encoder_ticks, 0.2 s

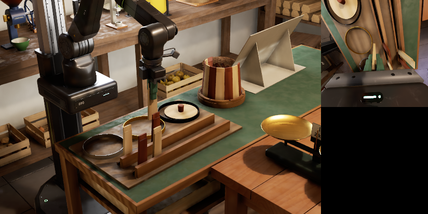R joints -4 42 70 1 73 -76, 613 -25 205, -8 1 -100, 98 -18 -8, 9. Torso joints 496. Base. Camera 1838 -976 936, -70 56 -45, 64 77 -4
2005,2526,2840,2058,2877,1182,9,496,0,0,2048

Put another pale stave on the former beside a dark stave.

1935,2507,2836,2075,2895,1395,0,496,0,0,2048
